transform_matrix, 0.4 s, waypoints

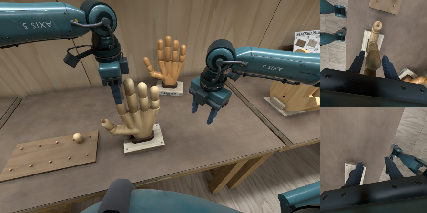R 399 -240 201, 0 0 -100, -91 -42 0, 56. L 480 25 277, 0 0 -100, 100 -1 0, 45. Base. Camera 109 -20 557, 70 -17 -69, -24 -97 0
right matrix: 0.425 -0.905 -0.002 0.399 -0.905 -0.425 0.002 -0.240 -0.003 0.001 -1.000 0.201; gripper: 0.056
left matrix: 0.008 1.000 -0.001 0.480 1.000 -0.008 0.000 0.025 -0.001 -0.001 -1.000 0.277; gripper: 0.045
base: 0.000 0.000 0.000

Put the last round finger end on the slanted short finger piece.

left matrix: 0.008 1.000 -0.001 0.482 1.000 -0.008 -0.001 0.033 -0.001 -0.001 -1.000 0.322
